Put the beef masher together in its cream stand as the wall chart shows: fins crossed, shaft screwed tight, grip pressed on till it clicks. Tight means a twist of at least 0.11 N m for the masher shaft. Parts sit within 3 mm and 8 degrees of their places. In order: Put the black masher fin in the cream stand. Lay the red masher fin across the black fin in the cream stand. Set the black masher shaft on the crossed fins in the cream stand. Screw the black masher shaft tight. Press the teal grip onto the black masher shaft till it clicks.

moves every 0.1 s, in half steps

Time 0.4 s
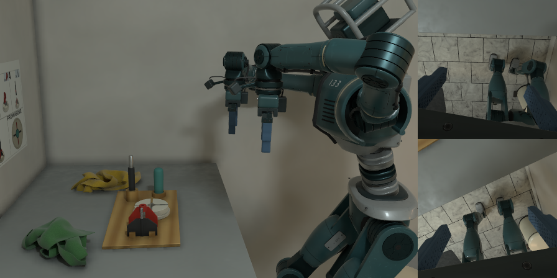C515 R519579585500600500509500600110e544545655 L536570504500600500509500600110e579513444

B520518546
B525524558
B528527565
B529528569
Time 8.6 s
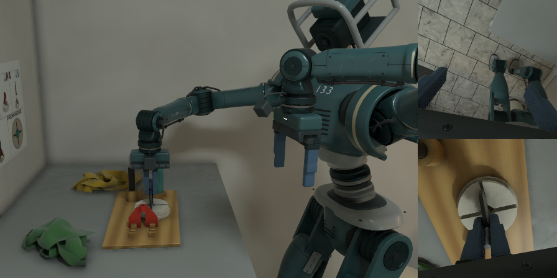C515 R458619543500600500599500510009e493560610 L543570451500600500469500595110e607513412

R500516500
R500516500
R500516500
R500512500
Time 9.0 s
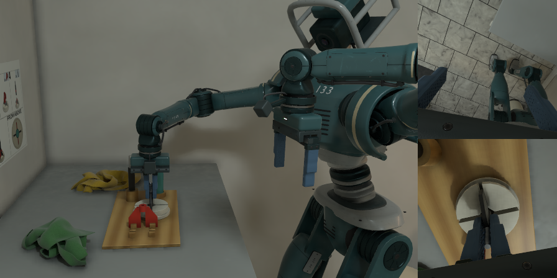C515 R458622543500600500599500510009e494562609 L543570451500600500469500595110e607513412

R500510500
hold
hold
hold
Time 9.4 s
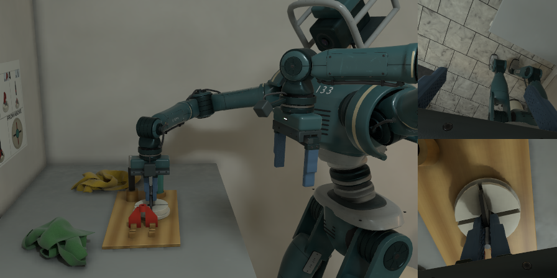C515 R458623543500600500599500511009e494562609 L543570451500600500469500595110e607513412

R500500500500500500528
hold
hold
hold
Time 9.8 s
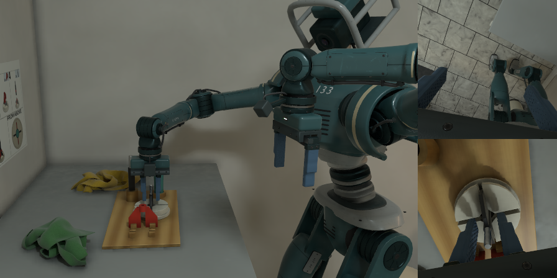C515 R458623543500600500599500510028e494562609 L543570451500600500469500595110e607513412

hold
hold
R500490500
R500474500
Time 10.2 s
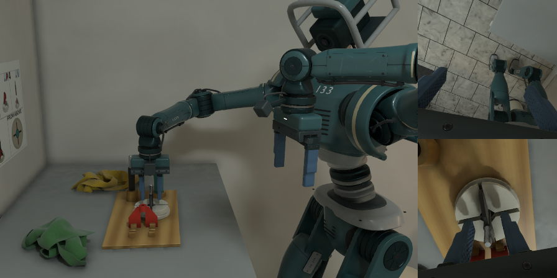C515 R458622543500600500599500511037e494562609 L543570451500600500469500595110e607513412

R500452500
R501430498
R500426493500488500500
R499446484500468500500
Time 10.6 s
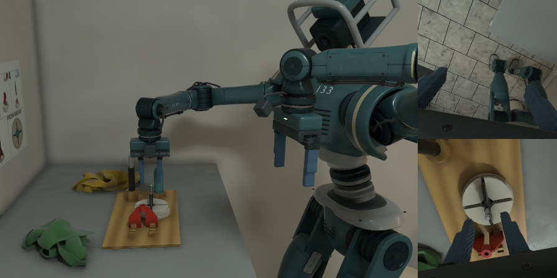C515 R458608542500600500599500517037e493557609 L543570451500600500469500595110e607513412

R496470473501450498500
R494492469500440500500
R497506466500434500500
R497510466500432500500
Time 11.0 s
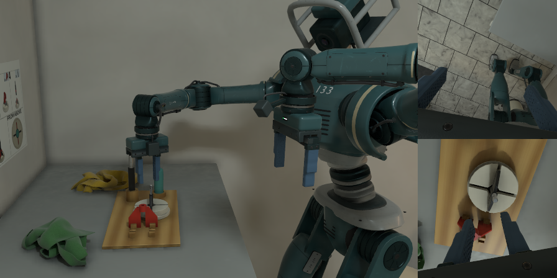C515 R457607535501600500580499559037e491555603 L543570451500600500469500595110e607513412

R495510465500432500500
R495508465500432500500
R497508466499432502500
R497508466499432502500
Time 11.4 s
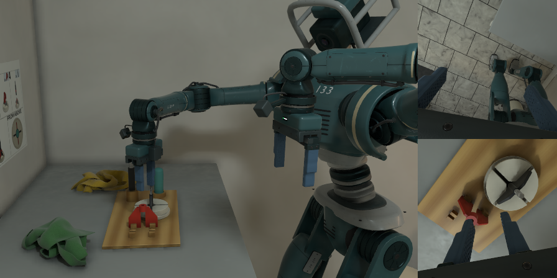C515 R456609528500600500541500591037e490555596 L543570451500600500469500595110e607512412

R495508468500434500500
R495508468500438500500
R498510472499446502500
R499514480501458503500
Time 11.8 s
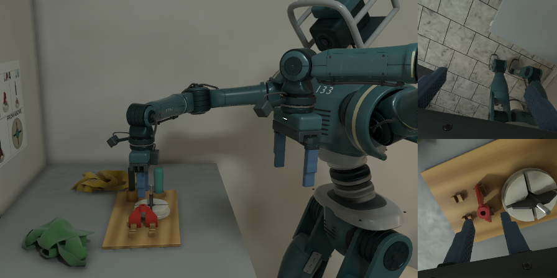C515 R456611521500600500498500600037e490555589 L543570451500600500469500595110e607512412

R498520489502474501500
R499524494500488500500
R499520497
R500510500
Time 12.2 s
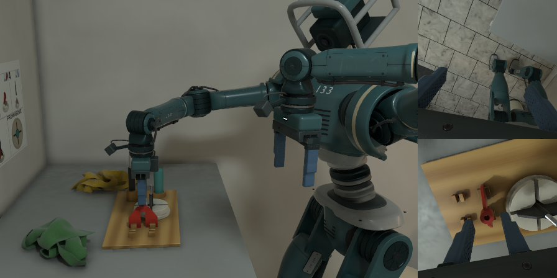C515 R455615520499600500489500599037e490557587 L543570451500600500469500595110e607512412

R500502500500500500500
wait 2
R500514500
R500528500500498500500
R501530498
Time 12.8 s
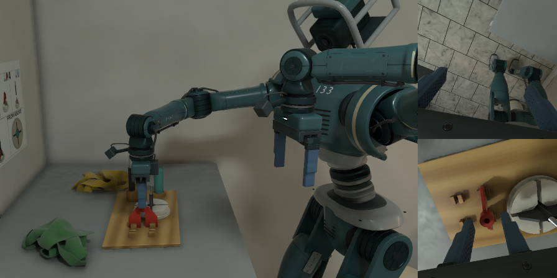C515 R456618520500600500489500599037e491559586 L543570451500600500469500595110e607513412

R501522498
R500512500
hold
R500500500
R500500500500500500476
